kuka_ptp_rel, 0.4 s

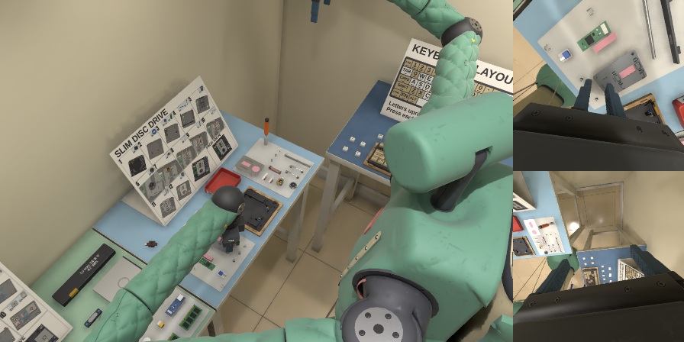R joints -27 88 54 105 95 -116 14, 543 -718 1226, 0 0 -100, 0 -100 0, 110. L joints 77 32 -96 128 -109 90 -45, 520 4 850, 2 6 -100, 61 -79 -3, 26. Torso joints 669. Camera 174 535 1978, 27 -57 -78, -90 -44 0

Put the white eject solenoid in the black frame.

R: PTP_REL {A1 0.01, A2 0.06, A3 0.01, A4 -0.09, A5 0.03, A6 -0.02, A7 -0.04}
L: PTP_REL {A1 -1.60, A2 4.17, A3 1.61, A4 2.41, A5 -0.33, A6 -0.65, A7 13.95}
SET_torso({t1 -0.9})
